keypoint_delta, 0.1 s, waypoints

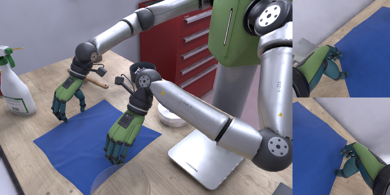R -270 524 602, -1 100 -1, -67 -2 -75, 56, tips 15 11 124, 21 82 126, 4 83 125, -12 83 122, -27 85 109. L -80 522 432, -1 100 -1, 66 1 75, 55, tips 15 -12 124, 21 -82 125, 4 -82 125, -12 -83 122, -27 -85 109. Camera 555, -1 60 80, 100 1 0

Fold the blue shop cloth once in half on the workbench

R497521496496500497502500504t501500500i500501500m500500500r500501500l499500501 L496523497503501503497500497t500501500i500500500m500500500r500500500l500500501
